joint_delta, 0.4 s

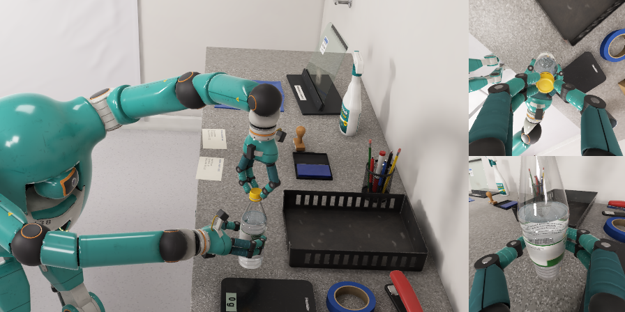R joints 106 23 -69 55 139 -29 29, 636 238 90, 17 95 -27, 98 -18 -1, 55, tips 0 -38 145, 12 34 147, -12 34 146. L joints 139 47 -100 34 -64 107 16, 638 247 223, 1 0 -100, 100 0 1, 21, tips 0 19 145, 12 -18 146, -12 -21 146. Torso joints 406. Camera 1484 -767 1126, -57 63 -53, 71 70 5

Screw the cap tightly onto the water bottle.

R500500500499500499500485t500514498i500487498m500488498 L488497538492470508088485t500476489i500518493m500524490
